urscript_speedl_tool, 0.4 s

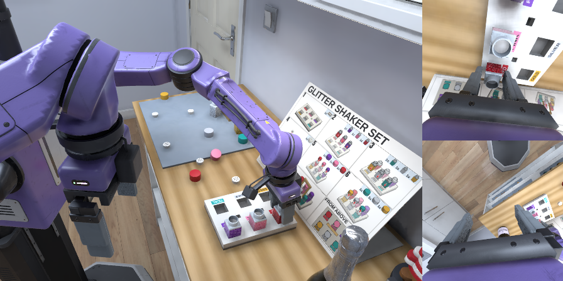R -131 331 279, 0 100 0, 9 0 100, 94. L 183 601 523, 16 99 5, -33 0 94, 46. Base. Camera 654, 0 59 81, 100 -1 0

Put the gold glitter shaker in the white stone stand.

speedl(in_tool([0.000, 0.000, 0.000, 0.00, 0.00, 0.00]), a=5) # right
rq_move(0) # right
speedl(in_tool([-0.008, 0.002, -0.056, 0.00, 0.00, 0.00]), a=5) # left
rq_move(129) # left
set_base([0.000, 0.000, 0.000])
